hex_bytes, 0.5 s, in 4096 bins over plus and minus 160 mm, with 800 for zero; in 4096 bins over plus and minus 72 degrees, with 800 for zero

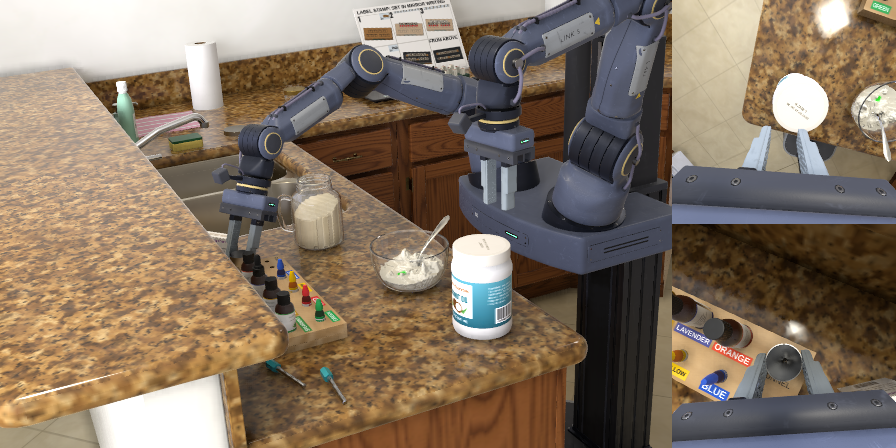R -236 668 1568, -25 91 -34, -80 1 61, 40. L 226 493 1314, 0 100 -1, -56 1 83, 30. Base. Camera 732, -3 37 93, 100 7 0

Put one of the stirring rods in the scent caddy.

80080080080080080078F800800800800800800B83800800800
